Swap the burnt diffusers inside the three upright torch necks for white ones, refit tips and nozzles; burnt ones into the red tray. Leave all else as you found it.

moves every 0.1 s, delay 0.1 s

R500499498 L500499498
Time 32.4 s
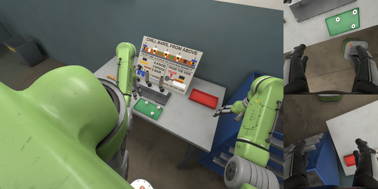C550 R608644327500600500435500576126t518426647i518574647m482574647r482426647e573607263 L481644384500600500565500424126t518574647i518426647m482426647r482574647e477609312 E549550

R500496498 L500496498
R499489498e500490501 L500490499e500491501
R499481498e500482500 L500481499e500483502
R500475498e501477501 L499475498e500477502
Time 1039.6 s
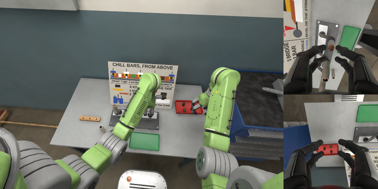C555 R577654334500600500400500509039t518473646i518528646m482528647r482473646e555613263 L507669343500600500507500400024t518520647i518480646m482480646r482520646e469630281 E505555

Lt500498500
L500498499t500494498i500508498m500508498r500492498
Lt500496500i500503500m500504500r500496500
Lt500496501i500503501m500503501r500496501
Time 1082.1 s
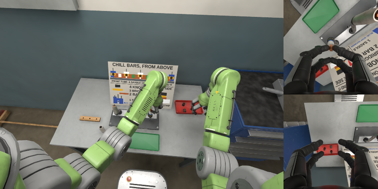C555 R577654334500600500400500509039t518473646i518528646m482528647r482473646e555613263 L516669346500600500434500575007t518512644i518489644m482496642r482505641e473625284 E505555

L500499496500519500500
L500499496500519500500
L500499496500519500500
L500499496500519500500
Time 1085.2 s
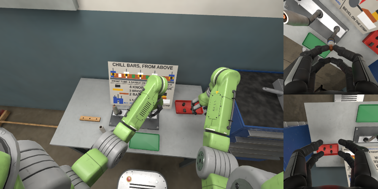C555 R577654334500600500400500509039t518473646i518528646m482528647r482473646e555613263 L514669339500600500585500552007t519512644i518489644m482496642r482505641e470621277 E505555

hold
L498499499500502500500
L498499499500504500500
L498499499500505500500
L498499498500507500500
L498499498500508500500
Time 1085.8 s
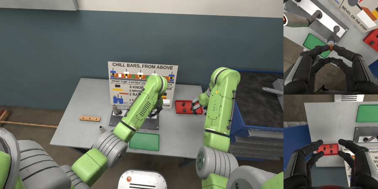C555 R577654334500600500400500509039t518473646i518528646m482528647r482473646e555613263 L514669339500600499588500548007t519512644i518489644m482496642r482505641e470621278 E505555

L497499499500508500500
L497499499501508500500
L497500499501508500500
L498499499500508500500
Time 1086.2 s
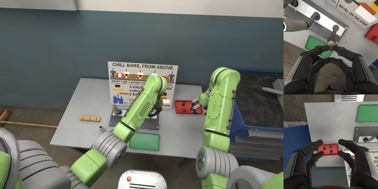C555 R577654334500600500400500509039t518473646i518528646m482528647r482473646e555613263 L513669339500600500593500537007t519512644i518489644m482496642r482505641e469620277 E505555

L498499499500508500500
L498500499500508500500
L498500499500508500500
L497499499500508500500
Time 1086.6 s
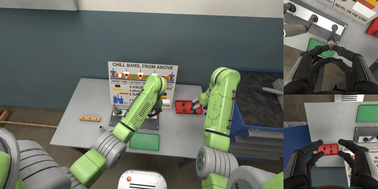C555 R577654334500600500400500509039t518473646i518528646m482528647r482473646e555613263 L513669339500600500596500526007t519512644i518489644m482496642r482505641e469620277 E505555

L497500499500508500500
L498500499500506500500
L498499499500504500500
L498499499500503500500
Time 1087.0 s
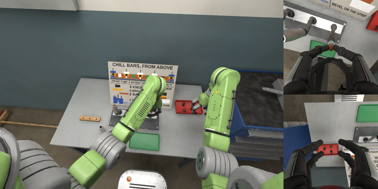C555 R577654334500600500400500509039t518473646i518528646m482528647r482473646e555613264 L512669339500600500599501516007t519512644i518489644m482496642r482505641e469620277 E505555

L498499499500503500500
L498499499500503500500
L498499499500503500500
L498499499501505500500
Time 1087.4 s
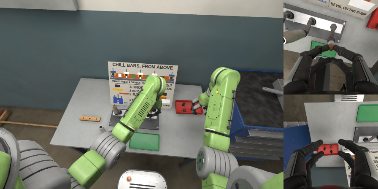C555 R577654334500600500400500509039t518473646i518528646m482528647r482473646e555613263 L512669338499600499599501512007t519512644i518489644m482496642r482505641e469619277 E505555

L498499499501507500500
L498499499500506500500
L498499500500504500500
L498499500500503500500
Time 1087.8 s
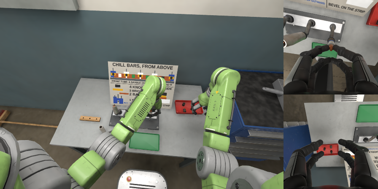C555 R577654334500600500400500509039t518473646i518528646m482528647r482473646e555613263 L512669339499600500600501505007t520512644i518489644m482496642r482505641e469619276 E505555

L498499499500503500500
L499499499500503499500
L499499498500503499500
L498499498500504500500
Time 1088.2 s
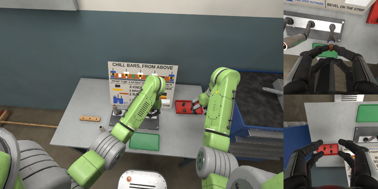C555 R577654334500600500400500509039t518473646i518528646m482528647r482473646e555613263 L512669339500600500600500501007t519512644i518489644m482496642r482505641e468619276 E505555

L498499498500504500500
hold
L499499498500501500500
hold
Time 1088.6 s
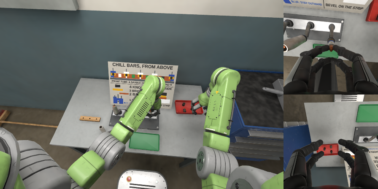C555 R577654334500600500400500509039t518473646i518528646m482528647r482473646e555613263 L511669339500600500600500496007t519512644i518489644m482496642r482505641e468619276 E505555

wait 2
L499499498500502500500i501541469
L498499498500504500500
L498499498500506500500
L498499498500507500500
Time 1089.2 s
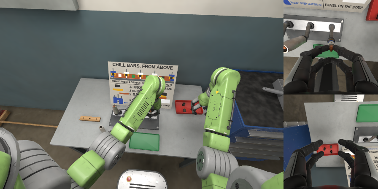C555 R577654333500600500400500509039t518473646i518528646m482528647r482473646e555613263 L511669339500600500600500494007t519512644i518489644m482496642r482505641e468619276 E505555

L498499498500507500500
L498499498500508500500
L498499498500508500500
L498500498500508499500
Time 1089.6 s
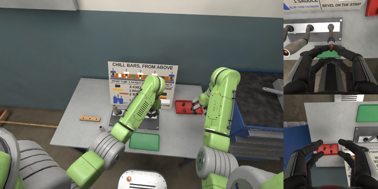C555 R577654333500600500400500509039t518473646i518528646m482528647r482473646e555613263 L511669339499600500599501483007t520512644i518490644m482496642r482505641e468618276 E505555

L498500497500506499500
L498499496500504500500i501540470
L499499496500503500500i501540470
L499500497500503500500i501540470
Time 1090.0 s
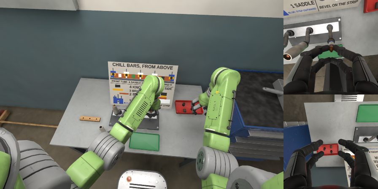C555 R577654333500600500400500509039t518473646i518528646m482528647r482473646e555613263 L511669339500600500597500475006t520512644i518490644m482496642r482505641e468618275 E505555

L498499496500503500500i501540470
L498499496500503500500i501540470
L499500496500503500500i502540470
L499499496500503500500i502540470
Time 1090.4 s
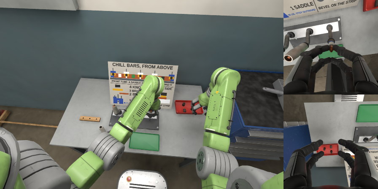C555 R577654333500600500400500509039t518473646i518528646m482528647r482473646e555613263 L510669339500600500596500471006t520512644i518490644m482496642r482505641e468618275 E505555

L498499496499503500500i502540470
L498500496499503500500i502540470
L499500496500503500500i502540470
L498500495500503500500i502540470
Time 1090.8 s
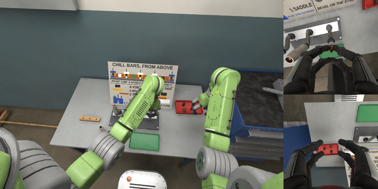C555 R577654333500600500400500509039t518473646i518528646m482528647r482473646e555613262 L510669339500600500595500468005t520511644i518490644m482496642r482505641e468618275 E505555

L498499495500503500500i502540470
L498499495499503500500i502540470
Li502540470
L498500495500501500500i502540470
